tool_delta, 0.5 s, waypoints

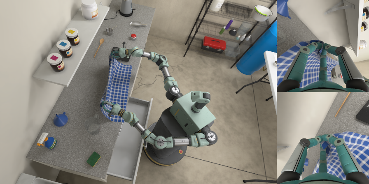R -113 1208 1108, -84 47 26, 45 88 -13, 0, tips 0 -6 146, 7 0 147, -8 6 146. L -141 1209 590, -86 10 51, -8 -100 5, 0, tips 0 7 147, 9 -5 147, -6 -2 147. Camera 2348, 9 86 50, 99 -10 0

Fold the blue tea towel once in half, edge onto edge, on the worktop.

R496512520500500500539t500528479i466483468m533480470 L502480502501500501543t500471479i463521467m535518467
